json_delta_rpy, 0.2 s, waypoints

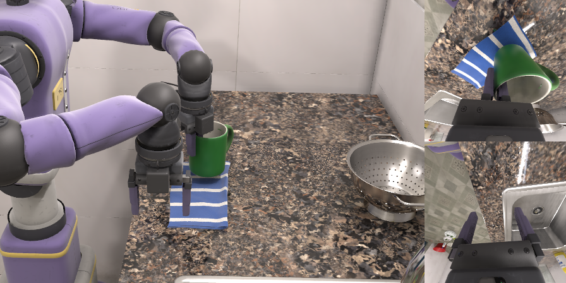R 300 -261 140, 0 0 -100, 100 1 0, 68. L 344 7 86, 1 0 -100, 74 67 0, 6. Camera 371 -963 671, 1 86 -50, 100 0 2

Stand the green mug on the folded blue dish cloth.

{"right": {"position": {"x": 0.0, "y": 0.8, "z": 0.2}, "rotation": {"roll": 0.4, "pitch": 0.0, "yaw": -0.5}}, "left": {"position": {"x": -4.6, "y": -11.6, "z": 0.3}, "rotation": {"roll": 0.4, "pitch": 0.2, "yaw": -0.3}, "grip": 0.00}}
